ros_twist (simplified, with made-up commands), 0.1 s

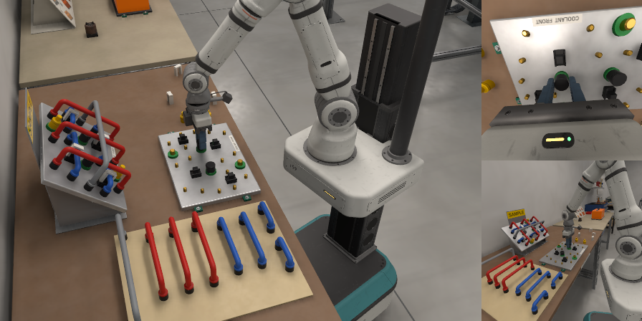R 379 -239 43, -1 0 -100, 33 94 0, 30. Base. Camera 1025 783 978, -47 -60 -64, -79 62 0

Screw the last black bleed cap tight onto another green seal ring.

twist: {linear: {x: 0.000, y: 0.000, z: 0.000}, angular: {x: 0.00, y: 0.00, z: 0.00}}
gripper: {position: 0.042}
cmd_vel: {linear: {x: 0.000, y: 0.000}, angular: {z: 0.00}}
